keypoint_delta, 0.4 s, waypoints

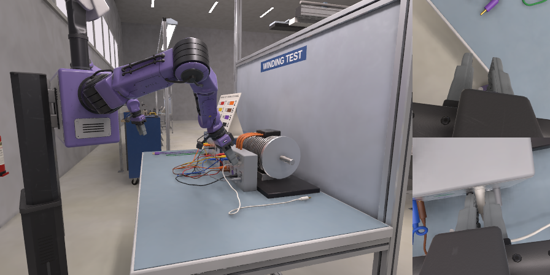R 111 233 930, 49 86 12, 25 0 -97, 11. L -421 185 1514, 20 94 28, 81 0 -58, 22. Base. Camera 351, 0 14 99, 100 1 0

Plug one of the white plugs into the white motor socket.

R498499500496502509501502488 L499500500500499499500499499 B500500500
